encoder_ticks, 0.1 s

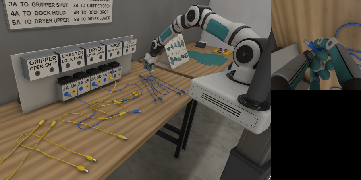R joints 10 68 61 -3 20 -143, 859 -141 82, 50 -10 -86, -60 68 -43, 29, tips 0 29 98, 9 -7 145, 16 22 108, -10 7 146, 14 5 119. Torso joints 784. Base. Camera -252 791 593, 71 -54 -45, -57 -82 9
2159,2825,2740,2017,2276,421,29,0,29,98,9,-7,145,16,22,108,-10,7,146,14,5,119,784,0,0,2048

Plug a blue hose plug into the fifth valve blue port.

2159,2825,2740,2017,2276,421,26,0,28,100,-7,3,133,16,22,108,5,-5,134,16,5,116,784,0,0,2048
